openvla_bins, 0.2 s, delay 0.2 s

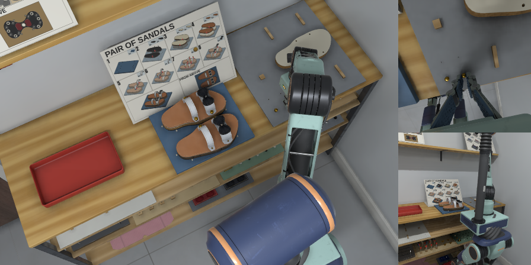R 321 -106 1545, 5 39 92, 89 -43 14, 12. Base. Camera 1428, -5 -39 -92

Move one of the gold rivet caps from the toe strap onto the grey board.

128 129 129 128 128 128 11 128 128 128
